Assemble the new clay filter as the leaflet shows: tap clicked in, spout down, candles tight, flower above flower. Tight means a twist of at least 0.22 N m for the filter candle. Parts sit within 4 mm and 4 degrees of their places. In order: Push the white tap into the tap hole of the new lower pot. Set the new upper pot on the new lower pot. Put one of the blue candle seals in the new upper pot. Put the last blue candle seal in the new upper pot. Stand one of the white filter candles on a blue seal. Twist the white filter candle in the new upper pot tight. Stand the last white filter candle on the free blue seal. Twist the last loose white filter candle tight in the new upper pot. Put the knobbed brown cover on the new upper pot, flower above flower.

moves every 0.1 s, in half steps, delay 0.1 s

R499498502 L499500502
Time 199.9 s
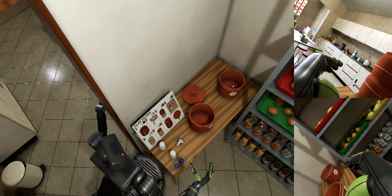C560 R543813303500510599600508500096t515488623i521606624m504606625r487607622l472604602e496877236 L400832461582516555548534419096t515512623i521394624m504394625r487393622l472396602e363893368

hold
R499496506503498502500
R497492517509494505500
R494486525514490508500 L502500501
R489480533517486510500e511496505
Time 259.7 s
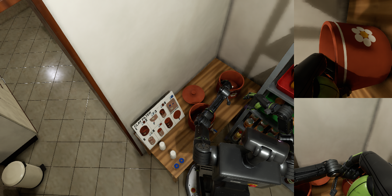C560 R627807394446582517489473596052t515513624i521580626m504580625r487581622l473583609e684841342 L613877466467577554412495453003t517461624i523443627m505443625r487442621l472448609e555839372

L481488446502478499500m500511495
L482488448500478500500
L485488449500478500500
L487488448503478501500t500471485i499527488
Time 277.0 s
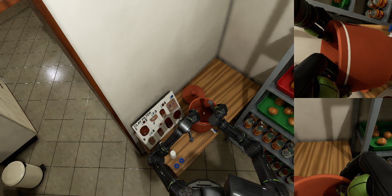C560 R581828401479582554593500536003t514538624i520555625m503556626r487553621l472553609e623820323 L537828384480582554406500465003t517464624i522446626m505445626r488442621l472451609e475827312

hold
Rt508533484i500482492m502489494r501497499l500499500
hold
R504490494 L504490494
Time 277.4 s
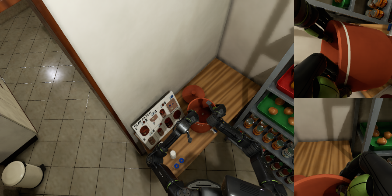C560 R581828401479582554593500536003t514538624i521555625m504556626r487553622l472552609e623820323 L537828385480582554406500465003t517464624i522446626m505445626r488442621l472451609e475827312

R505488496500502500500 L503490503500502500500
R510488505502506499500 L507488517502508499500
R522488517503512501500 L516488535503512501500
R531492524503518501500e492478507 L523492549501516502500
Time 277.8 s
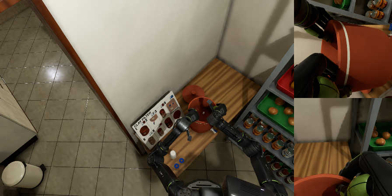C560 R583828404482582555595500531002t515538624i521555625m504556626r487553622l472552609e622818324 L538828389483582555405500470003t517464624i522446626m505445626r488442621l472451609e477826314

R532496526503518501500e497474508 L525496553503516501500
R528502521501514502500e499472509 L521502543503514501500
R517504510501510502500e500478506 L514504525502510499500
R508502499503506501500e501486504 L506502509502506499500
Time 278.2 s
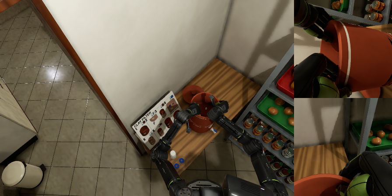C560 R589831410488581557598500521002t515538624i521555625m504556626r487553622l472552609e622814325 L543830400488581557402500480003t517464624i522446626m505445626r488442621l472451609e482824318

R503500492e501494502 L502498495
Re499494503 L503494492
hold
hold
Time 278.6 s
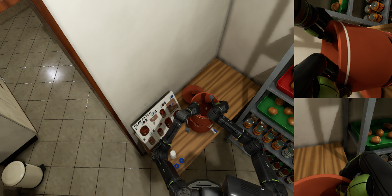C560 R589832410488581557598500520002t515538624i521555625m504556626r487553622l472552609e623813326 L542832401489581557402500482003t517464624i522446626m505445626r488442621l472451609e483825318

L502488495
hold
hold
R503488490 L500486489t500468485i497523489m500512493
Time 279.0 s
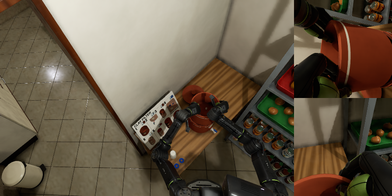C560 R589832410488581557598500520002t515538624i521555625m504556626r487553622l472552609e623813326 L543832401489581557402500482003t517464624i522446626m505445626r488442621l472451609e483825318

hold
R505488491
hold
hold
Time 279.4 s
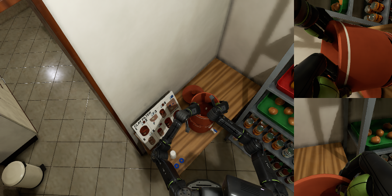C560 R589831409488581557598500520002t515538624i521555625m504556626r487553622l472552609e623813326 L542831400489581557402500482003t517464624i521446626m506445626r488442621l472451609e482825318

R502496495 L499494496
R500502494500502500500 L497500497
R499508492 L496508495
R502510493 L498510494
